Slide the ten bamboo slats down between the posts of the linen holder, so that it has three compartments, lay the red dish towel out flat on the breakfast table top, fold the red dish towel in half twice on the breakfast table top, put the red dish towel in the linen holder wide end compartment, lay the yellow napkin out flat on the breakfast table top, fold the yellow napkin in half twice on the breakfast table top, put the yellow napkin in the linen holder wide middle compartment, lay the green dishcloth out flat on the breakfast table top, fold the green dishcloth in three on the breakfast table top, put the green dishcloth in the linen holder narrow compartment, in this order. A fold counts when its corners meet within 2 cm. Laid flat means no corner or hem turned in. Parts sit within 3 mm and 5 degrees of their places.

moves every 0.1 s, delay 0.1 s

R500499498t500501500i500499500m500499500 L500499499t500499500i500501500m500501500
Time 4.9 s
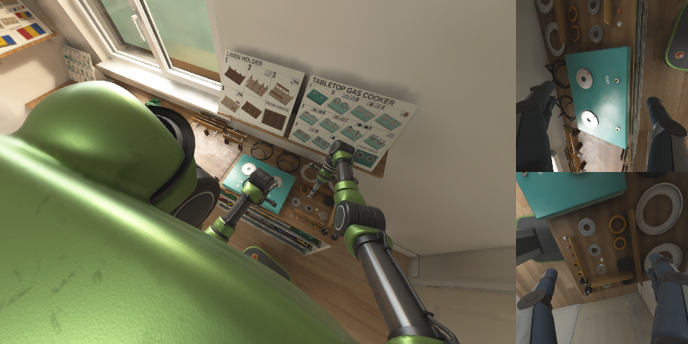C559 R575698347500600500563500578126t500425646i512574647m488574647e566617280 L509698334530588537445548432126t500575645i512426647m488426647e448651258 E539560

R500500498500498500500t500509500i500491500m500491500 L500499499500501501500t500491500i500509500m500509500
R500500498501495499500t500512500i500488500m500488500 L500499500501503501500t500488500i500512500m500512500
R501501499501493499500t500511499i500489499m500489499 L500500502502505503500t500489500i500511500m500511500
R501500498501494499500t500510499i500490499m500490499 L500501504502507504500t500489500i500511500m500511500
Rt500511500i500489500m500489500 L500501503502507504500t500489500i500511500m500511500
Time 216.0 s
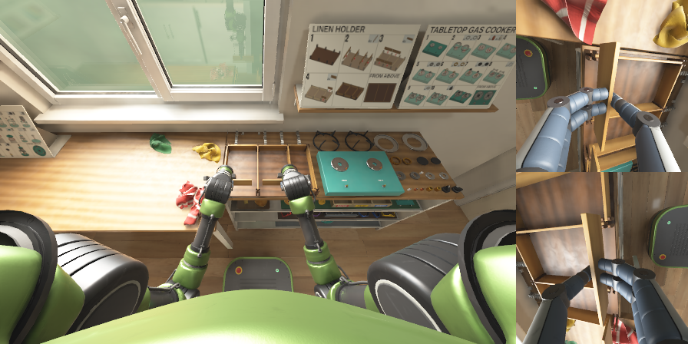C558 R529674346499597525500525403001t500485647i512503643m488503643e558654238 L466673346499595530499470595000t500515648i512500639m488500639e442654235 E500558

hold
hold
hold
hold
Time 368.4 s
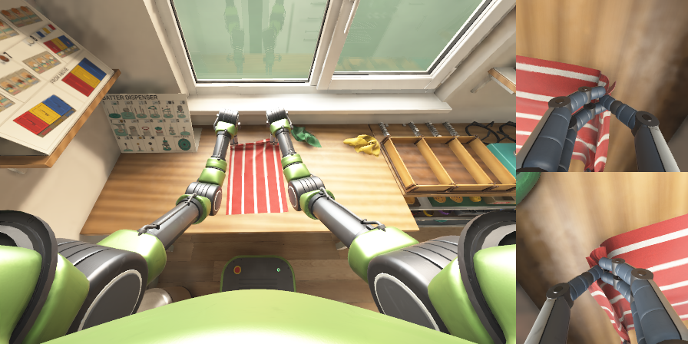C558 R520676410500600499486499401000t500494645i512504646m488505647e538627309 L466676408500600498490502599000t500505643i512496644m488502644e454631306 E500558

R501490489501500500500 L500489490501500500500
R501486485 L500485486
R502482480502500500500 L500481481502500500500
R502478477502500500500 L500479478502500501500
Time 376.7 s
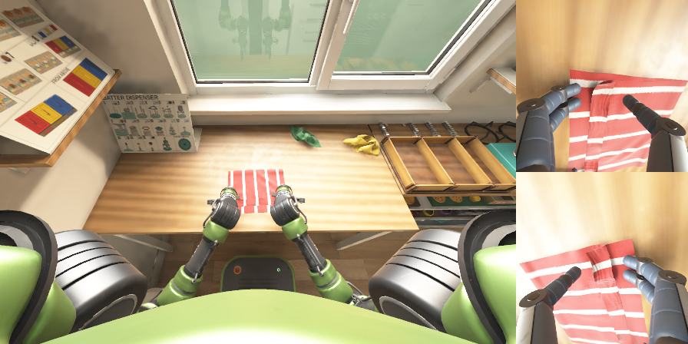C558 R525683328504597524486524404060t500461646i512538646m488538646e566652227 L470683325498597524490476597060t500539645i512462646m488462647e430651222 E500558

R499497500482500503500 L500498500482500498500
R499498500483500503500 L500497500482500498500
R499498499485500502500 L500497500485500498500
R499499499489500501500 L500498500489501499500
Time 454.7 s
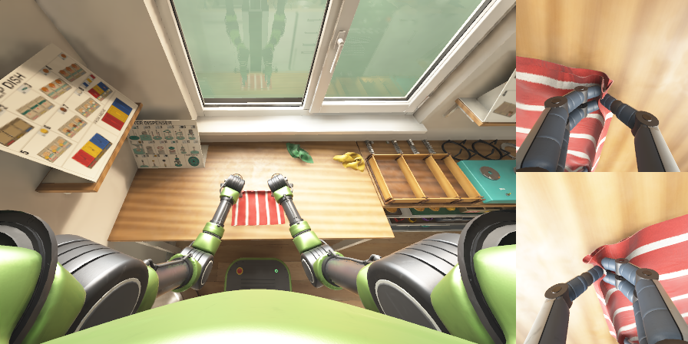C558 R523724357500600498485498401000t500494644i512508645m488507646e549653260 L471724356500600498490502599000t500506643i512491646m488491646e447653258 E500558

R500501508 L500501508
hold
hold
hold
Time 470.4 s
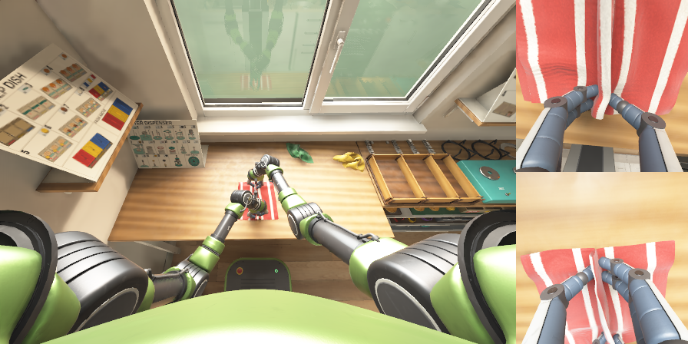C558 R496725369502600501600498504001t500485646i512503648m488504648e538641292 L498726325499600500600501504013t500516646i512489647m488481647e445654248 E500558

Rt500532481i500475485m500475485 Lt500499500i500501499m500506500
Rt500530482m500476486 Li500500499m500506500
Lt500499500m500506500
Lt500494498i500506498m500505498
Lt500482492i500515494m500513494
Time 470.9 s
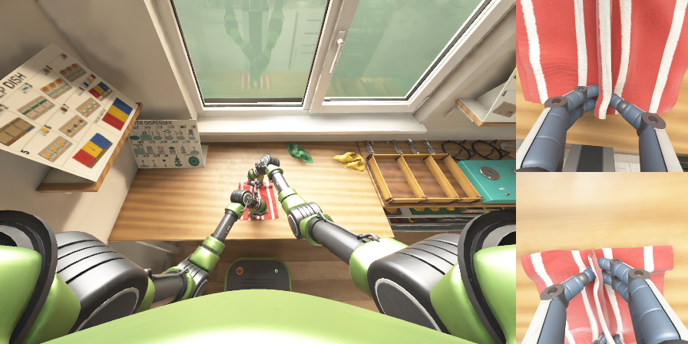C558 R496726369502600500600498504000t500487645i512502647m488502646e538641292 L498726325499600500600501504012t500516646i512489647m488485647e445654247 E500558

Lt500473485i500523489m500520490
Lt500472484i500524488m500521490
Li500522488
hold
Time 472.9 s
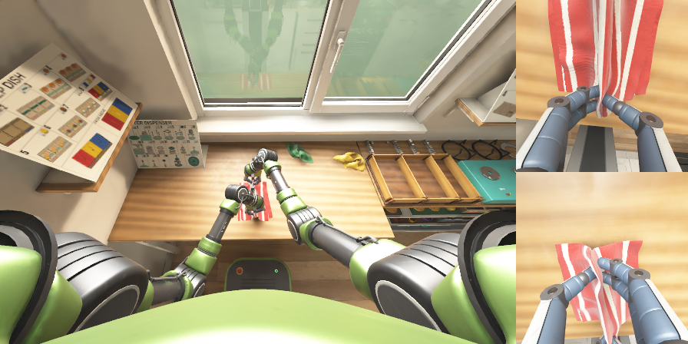C558 R492712368502600500600498504000t500487645i512502647m488502646e538643288 L494712324499600500600501504000t500508642i512493646m488490645e443654244 E500558

R487475501 L484475498
R485475501 L483476498
R484476500 L483477498
R483475500 L483478498
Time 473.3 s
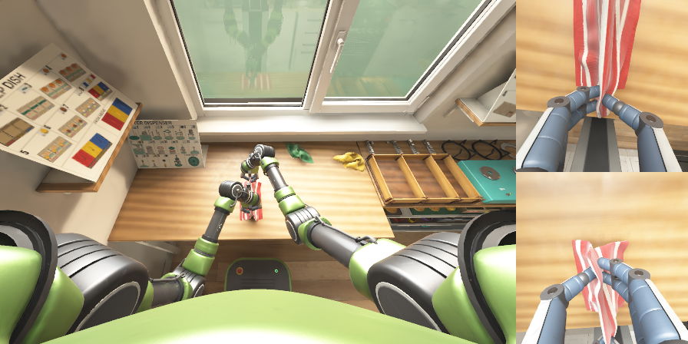C558 R489705368502600500600498504000t500487645i512502647m488502646e537642288 L490705324499600500600501504000t500508642i512493646m488490645e443654242 E500558

R483475500 L484478498
R482475500 L485478499
R482476501 L486477499
R485479501 L488480500
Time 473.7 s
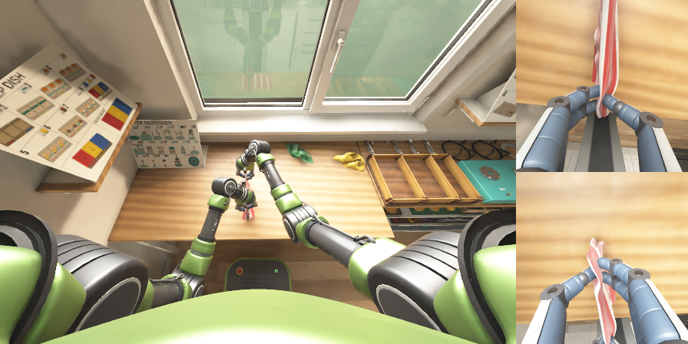C558 R483697368502600500600498504000t500487645i512502647m488502646e534641289 L484697324500600500600500504000t500508642i512493646m488490645e443654241 E500558

R489483501 L491484500
R493489500 L495490500
hold
R499497500
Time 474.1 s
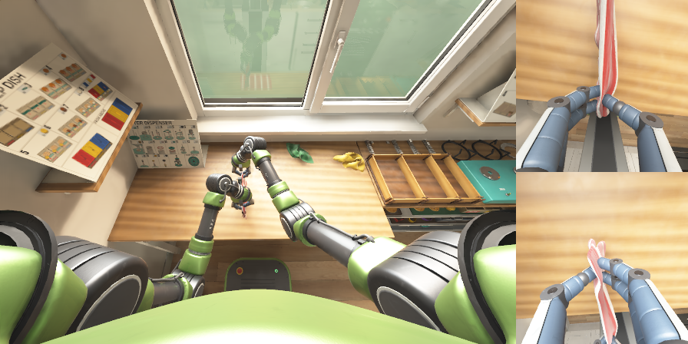C558 R479692368502600500600498504000t500487645i512502647m488502646e532640290 L481692324499600500600501504000t500508642i512493646m488490645e443654242 E500558

hold
hold
hold
hold
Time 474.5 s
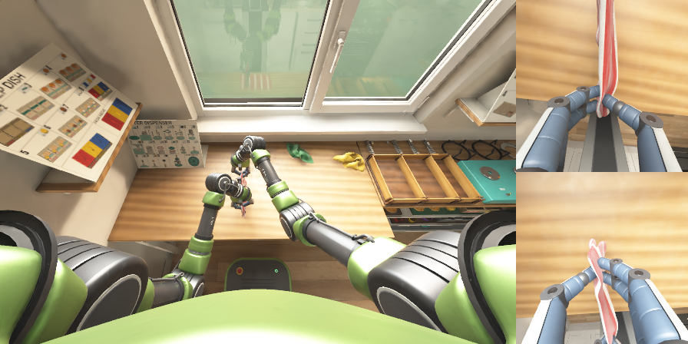C558 R478691368502600500600498504000t500487645i512502647m488502646e532640291 L480691324499600500600501504000t500508642i512493646m488490645e443654242 E500558

hold
hold
hold
hold
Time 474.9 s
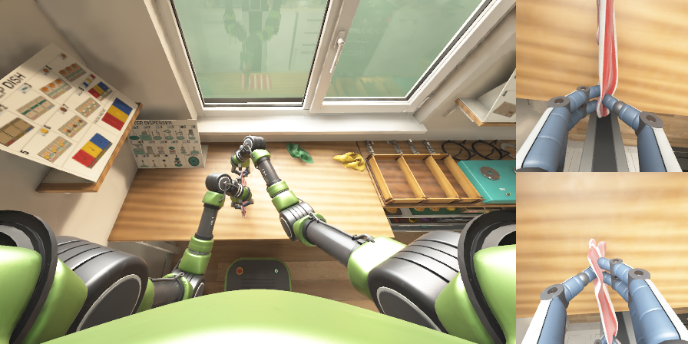C558 R478691368502600500600498504000t500487645i512502647m488502646e532640291 L480691324499600500600501504000t500508642i512493646m488490645e443654242 E500558

hold
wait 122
R506501500 L506501498
R512503500 L512503498
R520507500 L520506498
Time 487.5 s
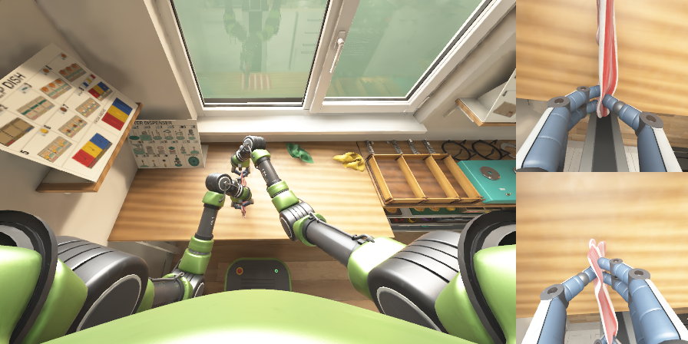C558 R478692368502600500600498504000t500487645i512502647m488502646e532640291 L480691324499600500600501504000t500508642i512493646m488490645e443654242 E500558

R526509500 L526508498
R531510499 L530511497
R534510499 L532512497
R534511498 L533514498
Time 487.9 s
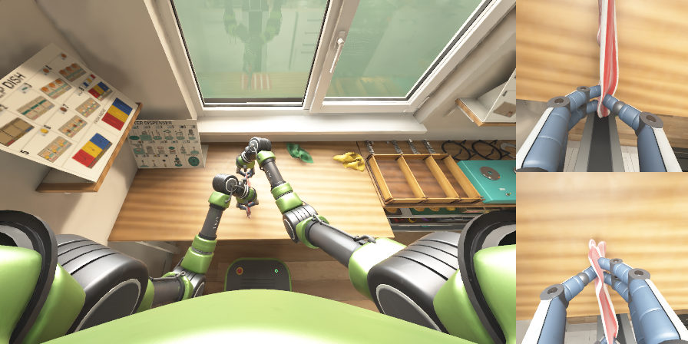C558 R485694368502600500600498504000t500487645i512502647m488502646e535642289 L487693324499600500600501504000t500508642i512493646m488490645e443654243 E500558

R533513499 L533515499
R531516499 L533517499
R530518499 L532519499
R529520500 L530520499
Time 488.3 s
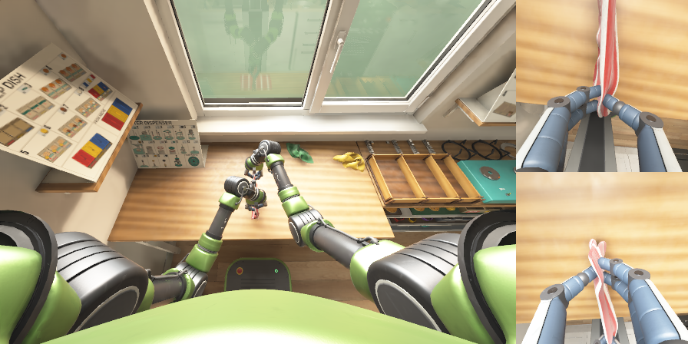C558 R495698368502600500600498504000t500487645i512502647m488502646e540644286 L497698324499600499600501504000t500508642i512493646m488490645e444654246 E500558

R528521500 L529521499
R528521500 L528522499
R528521498 L527522499
R528521499 L527522499
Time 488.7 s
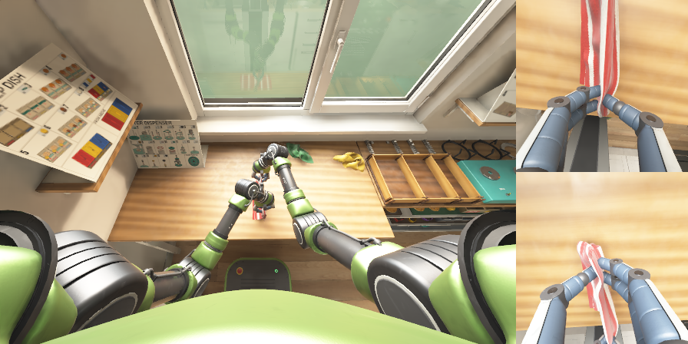C558 R504705368502600500600498504000t500487645i512502647m488502646e543645285 L506705324499600499600501504000t500508642i512493646m488490645e446654249 E500558

R527522499 L527522499
R528522501 L527522498
R528521501 L528522498
R529520501 L528522498
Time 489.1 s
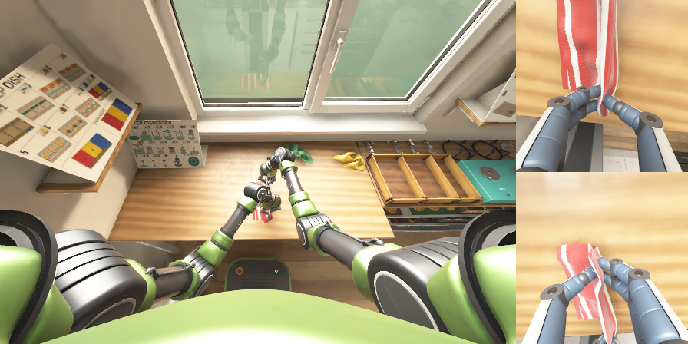C558 R513712368502600500600498504000t500487645i512502647m488502646e546646284 L514712324499600499600501504000t500508642i512493646m488490645e449654253 E500558

R528520500 L529522498
R527520500 L529521498
R526520499 L529520497
R522516500 L525517497
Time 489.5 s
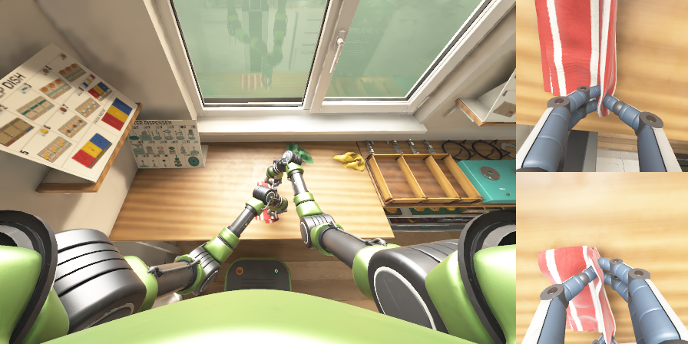C558 R522719368502600500600498504000t500487645i512502647m488502646e549646284 L523718324499600499600501504000t500508642i512493646m488490645e453653256 E500558

R517512500 L520515497
R510507500
L507506498
hold
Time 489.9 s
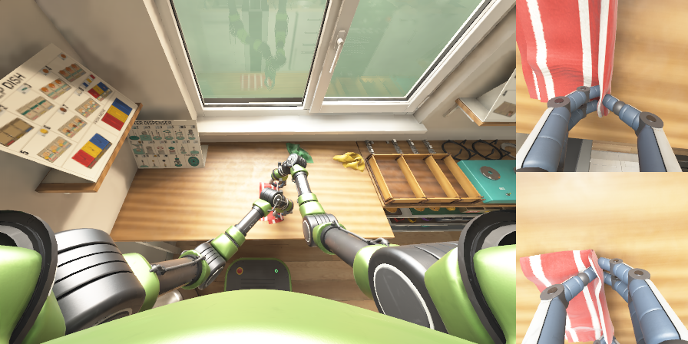C558 R527724368502600500600498504000t500488645i512502647m488502646e550646285 L529723324499600500600501504000t500508642i512493646m488491645e456652260 E500558

L501501498
hold
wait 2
R504496500t500525486i500481488m500481489 L505499498t500482491i500518491m500514493
R510494500t500510494i500498496m500498496 L510497497t500497498i500503497m500502498
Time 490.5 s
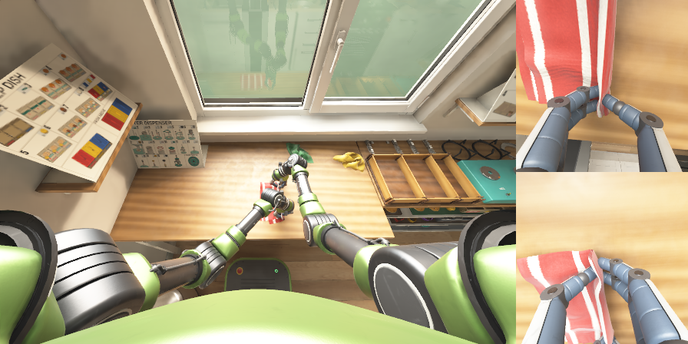C558 R528724368502600500600498504000t500488645i512502647m488502646e551646285 L530724324499600500600501504000t500508642i512493646m488491645e457652260 E500558

R516493500t500491500i500519500m500518500 L516497498t500514503i500485500m500487501
R519495500t500483501i500525500m500522500 L520497498t500521504i500480501m500482502
R521497500t500480503i500525501m500525501 L522499499t500522504i500479501m500481502
R522499499t500489501i500513500m500514500 L524500500t500511501i500489500m500490501
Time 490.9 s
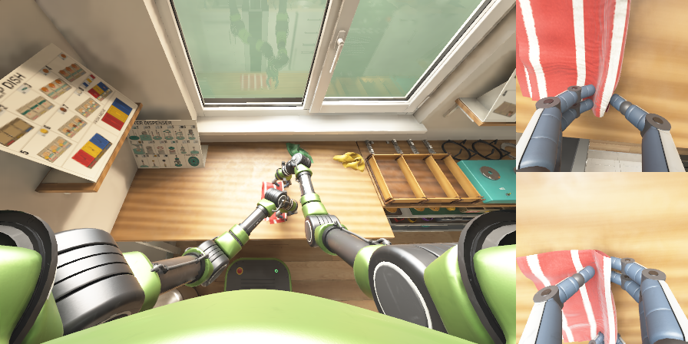C558 R533723368502600500600498504025t500477645i512520646m488519646e552646284 L535723324499600500600501504028t500523645i512479646m488478646e459652261 E500558

R522500499t500497500m500506500 L523501499t500503500i500496500m500497500
R522499498 L523500499
R519496498m500499500 L520496499
R515490497i500499500 L516491500
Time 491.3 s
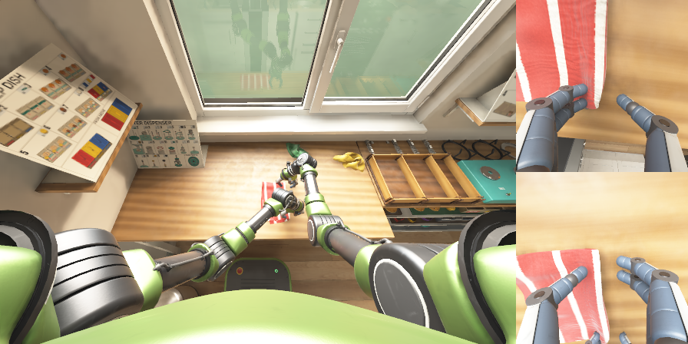C558 R540723368502600500600498504041t500471645i512529646m488529646e554646284 L542723324499600500600501504041t500530645i512471647m488471646e464650264 E500558

R509481497 L511481500i500501500
R504471498 L505473501
R499464499 L501465500
R496462500 L498464500
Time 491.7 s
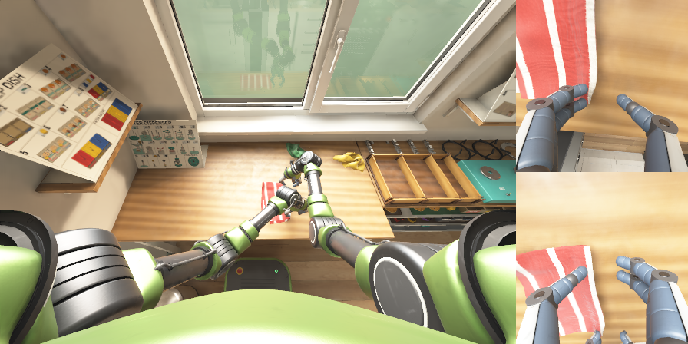C558 R543717367502600500600498504040t500471645i512528646m488528646e555647283 L546718324499600500600501504041t500530645i512472647m488471646e466649266 E500558

R496471500 L497473499
L497484499
hold
hold
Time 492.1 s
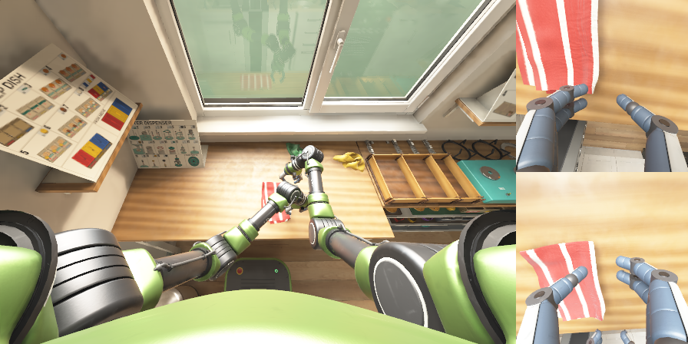C558 R543709368502600500600498504040t500471645i512528646m488528646e555647282 L546710324499600500600501504041t500530645i512472647m488471646e465650265 E500558

hold
R499499499
hold
R498499499
R498498499
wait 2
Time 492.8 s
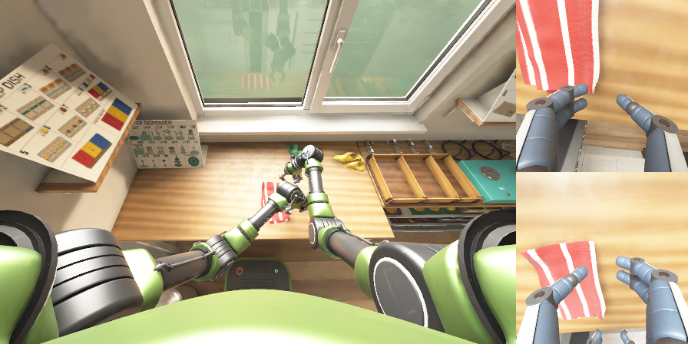C558 R542708368502600500600498504040t500471645i512528646m488528646e555647282 L545709324499600500600501504041t500530645i512472647m488471646e465650265 E500558

hold
R501494497507503503500t500497500i500503500m500503500 L494494500502499495500t500502500i500497500m500498500
R503489497514505506500 L489488500505497489500
R506486496518508508500 L483485499506496486500t500502500m500498500
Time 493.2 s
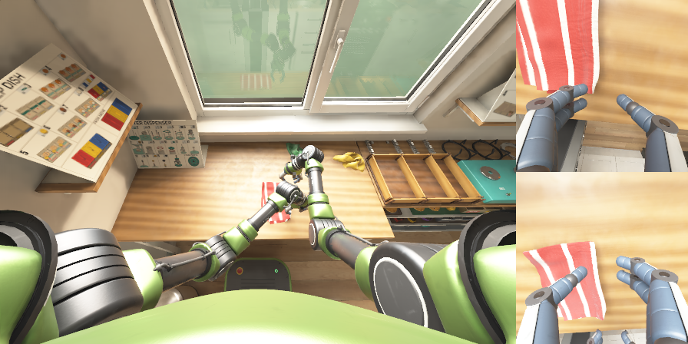C558 R542707368501600503600499503042t500469645i512529646m488529646e555647281 L545709324501600500600499505042t500530645i512471647m488471646e464650264 E500558

R506486496518509509500 L481486497506495485500
R506488497516509509500 L480489497505495486500
R507491498515509509500 L480492498505495486500
R507492499514510509500 L479492499504494487500
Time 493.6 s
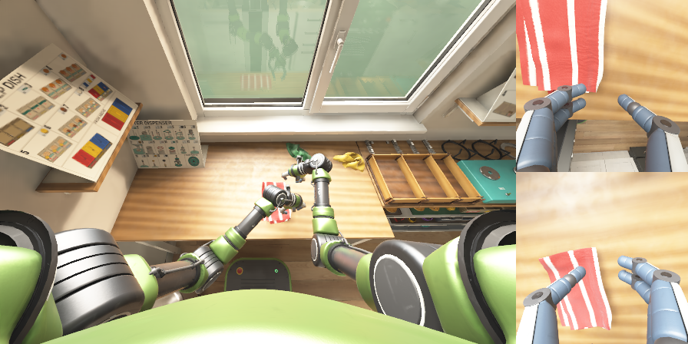C558 R544703368492597522599509494046t500468645i512530646m488531646e556651270 L540705324517598507598483509045t500532645i512469647m488470646e455653257 E500558

R507493498514511510500 L478492500504493487500
R507493497514512510500 L477492499504492487500
R507493496514513511500 L476493499504491487500
R507493496514514511500 L475494498504490487500
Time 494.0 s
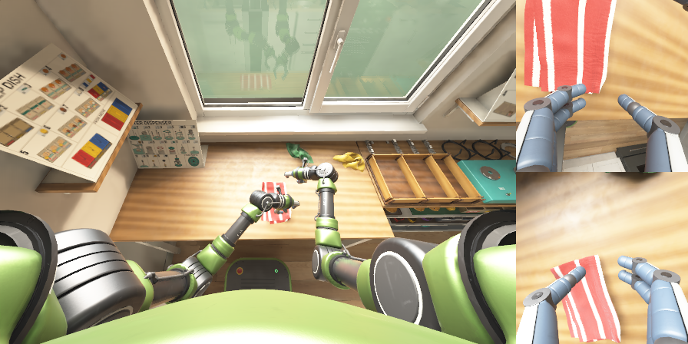C558 R547701368486592538597521485046t500468645i512531646m488531646e556653260 L533702324530594513594468515045t500532645i512469647m488469646e446654249 E500558

R507494497514515512500 L474494499503489487500
R507496497513516512500 L473495499503487487500
R507497497513516512500 L474497500503486487500
R507498497512518512500 L473498500504485487500
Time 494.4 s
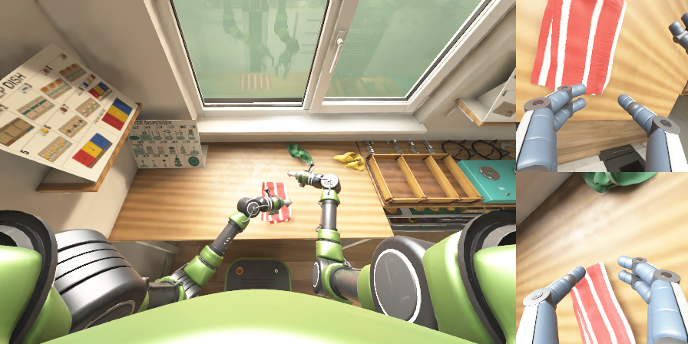C558 R549699368482583553589537474046t500468645i512531646m488531646e555654251 L526700325541589521586455525045t500532645i512469647m488469646e439654240 E500558

R507499498512519512500 L472498501504484488500
R506499498511520512500 L472497501503483488500
R505500498510520512500 L472498501502482489500
R505500497509520511500 L474499502502481489500
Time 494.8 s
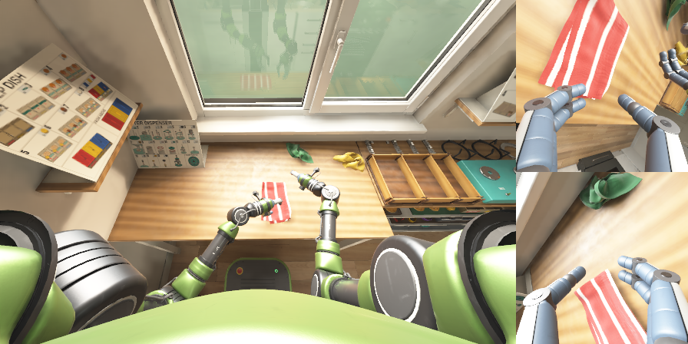C558 R551699368483573566577552462046t500468645i512531646m488531646e553654242 L518700326548582531573443537045t500532645i512469647m488469646e434653230 E500558

R505500497508520511500 L475501503502481490500
R504501498506521510500 L476501505502480492500
R503502498504521510500 L476501506501480493500
R501503498503521510500 L477501508500480494500
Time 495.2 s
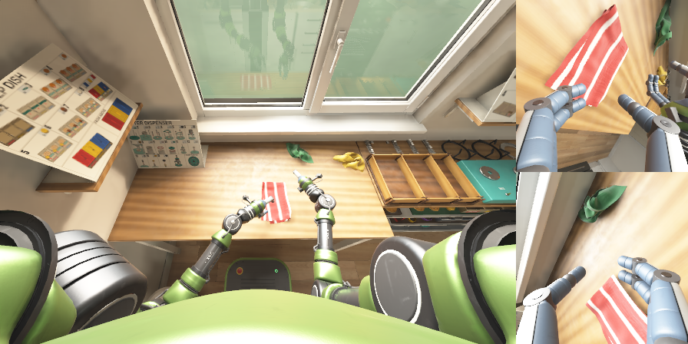C558 R553699368491566575560564452046t500468645i512531646m488531646e551654236 L510699327549576543557435550045t500532645i512469647m488469646e430651223 E500558

R500504498501520510500 L480502509499480494500
R498504499499519509500 L483504511498480496500
R497504499497518509500 L486506512496480497500
R494504499496518509500 L489506514495481498500
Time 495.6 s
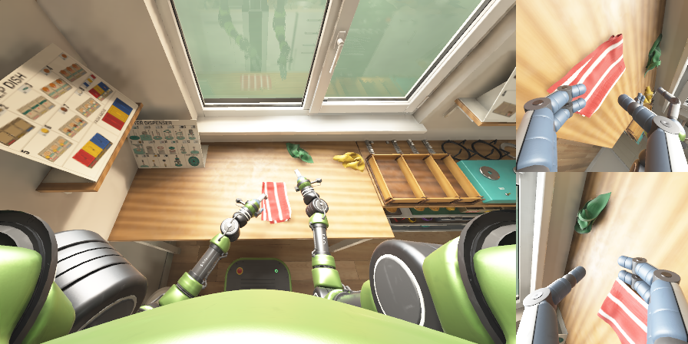C558 R553700368500565576541569441046t500468645i512531646m488531646e552653232 L503700331543574552541433561045t500532645i512469647m488469646e428650220 E500558

R493504499494517509500 L491506515495482498500
R491505499492516509500 L494505516494483498500
R491505499490514508500 L496505517492483499500
R490505499489513508500 L499504519491484499500
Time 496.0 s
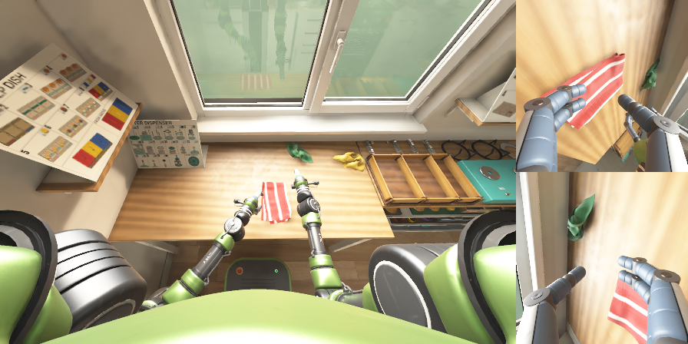C558 R551701368507570571522568430046t500468645i512531646m488531646e554653232 L500702336535576555526436572045t500532645i512469647m488469646e428651223 E500558

R489505499488512508500 L501505519489485500500
R488504500487511509500 L503505520489486500500
R487504500486510509500 L504504521488487501500
R486504500485509508500 L505504520487488501500
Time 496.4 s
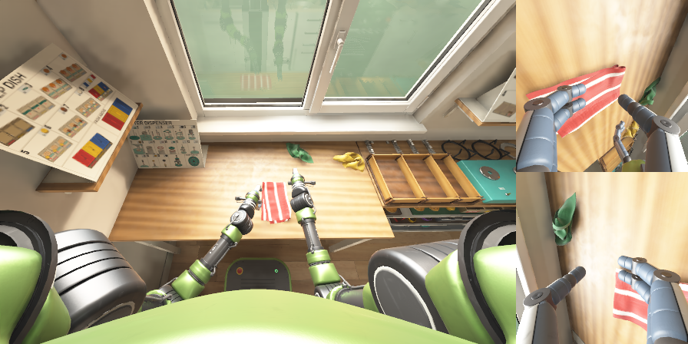C558 R548703367509579560507560420046t500468645i512531646m488531646e555654235 L500704342526582551513444582045t500532645i512469647m488469646e432653230 E500558

R486504500484507508500 L506503520486490501500
R486504500484506508500 L507503518486491500500
R486504500484505508500 L508502518486492500500
R487503500484504508500 L508503517486493500500
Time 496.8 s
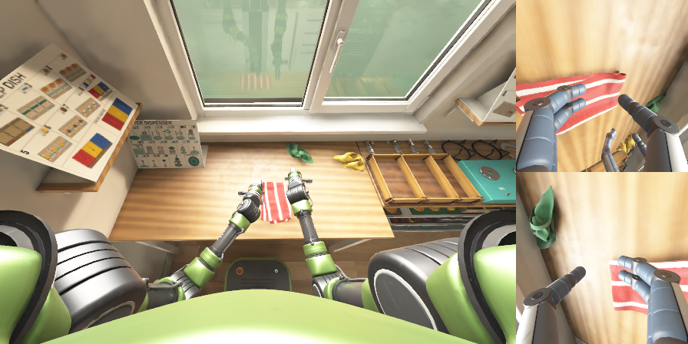C558 R544705367506589545495546411046t500468645i512531646m488531646e555654241 L502706349521589541503457590045t500532645i512469647m488469646e439654239 E500558

R487503500484503508500 L508502518486494501500
R488503500485502507500 L508503517486495501500
R488502500485501507500 L509503517486496501500
R489502501486500506500 L509502516486497500500
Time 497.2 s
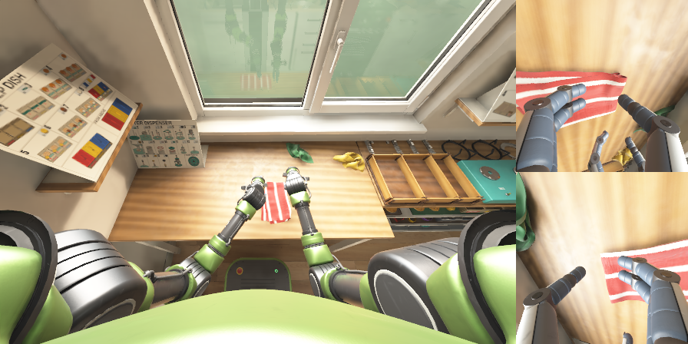C558 R540707367500596529489529405046t500468645i512531646m488531646e553654248 L505707354518594529497471596045t500532645i512469647m488469646e446654249 E500558

R490502501486500506500 L508502515486497500500
R491502500486499506500 L508501514487498501500
R491502500487499506500 L507501514487499501500
R491502500487499506500 L506501514487499501500
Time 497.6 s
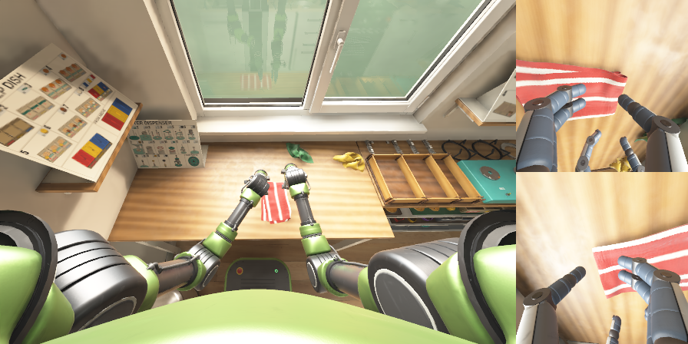C558 R536708367493599514487513402046t500468645i512531646m488531646e552654255 L507708358517598515495486599045t500532645i512469647m488469646e452653259 E500558

R491502501487498505500 L505501514487499501500
R492502501487498505500 L505502513486500501500
R493501500488498505500 L504501511487500501500
R495500500 L503500507
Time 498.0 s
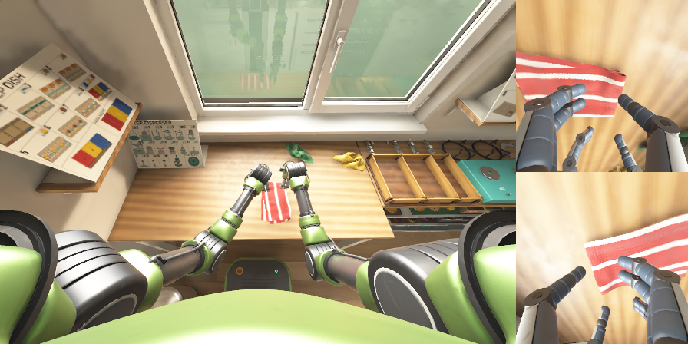C558 R533709367487599500489499401046t500468645i512531646m488531646e551653262 L509709363516599500494501600045t500532645i512469647m488469646e457650269 E500558

R497499499495499502500 L502499503495500500500
hold
hold
hold
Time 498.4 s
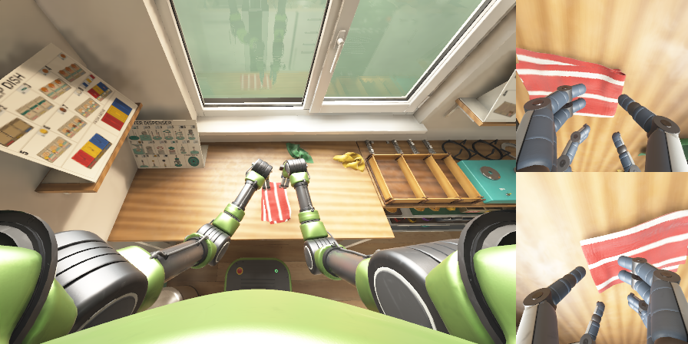C558 R532709367485599494490493401046t500468645i512531646m488531646e551652266 L510709364515599494494507600045t500532645i512469647m488469646e460648274 E500558

hold
hold
L499500500
R500500500 L499500500
L499500500
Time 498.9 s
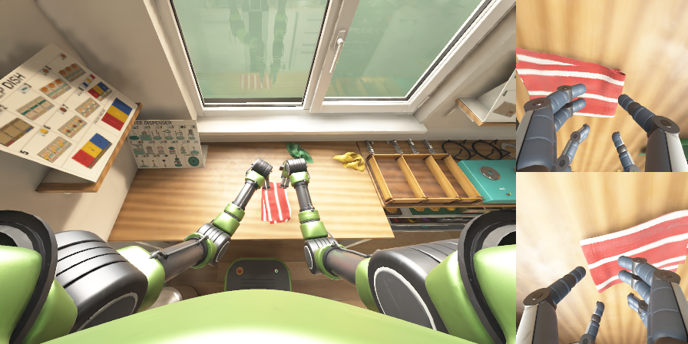C558 R532709367485599494490492401046t500468645i512531646m488531646e551652266 L510709364515599494494507600045t500532645i512469647m488469646e460648274 E500558

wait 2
R501504499t500498500i500502500m500502500 L501504499t500502500i500498500m500498500
R501511499 L502510499
R501520499 L503520499t500502500m500498500
R500527498 L503528499
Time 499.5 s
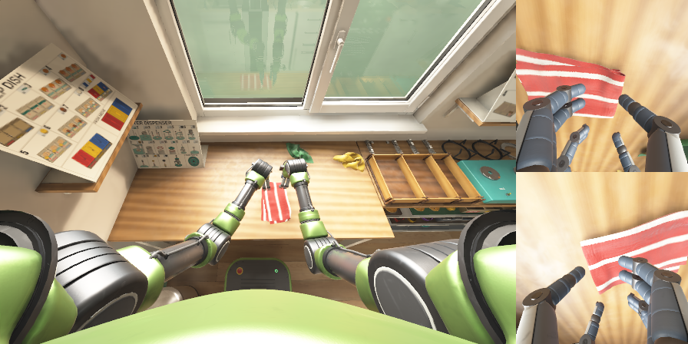C558 R533710367485599494490493401048t500467645i512532646m488532646e551652267 L510710364516599494494507600048t500533645i512468647m488468646e460648275 E500558

R499531498 L503532499
R499532497 L502533498
R499528497 L501528498
R500521498 L501522498
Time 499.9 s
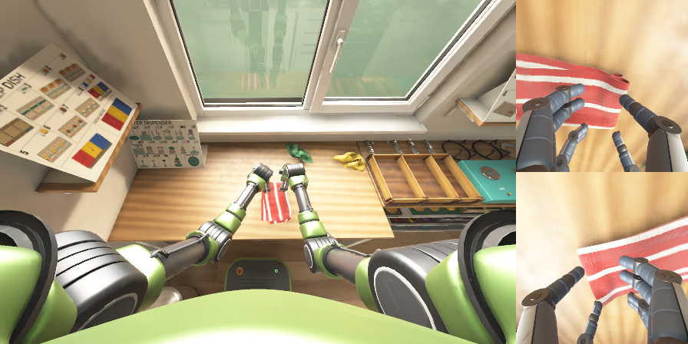C558 R533718367485599494490492401049t500466645i512532646m488532646e551652267 L511718364515599494494507600049t500534645i512468647m488467646e461647276 E500558

R500512498
R500506499 L500506498
hold
hold
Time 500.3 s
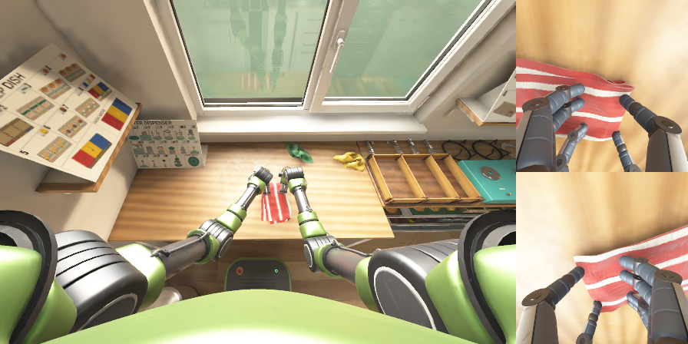C558 R533725366485599494490492401049t500466645i512532646m488532646e551652268 L511725364515599494494507600049t500534645i512467646m488467646e462647277 E500558

Li500499500
hold
L500502499
R500501499 L500503499i500499501
Rt500499501i500501501
L499503498i500499501
hold
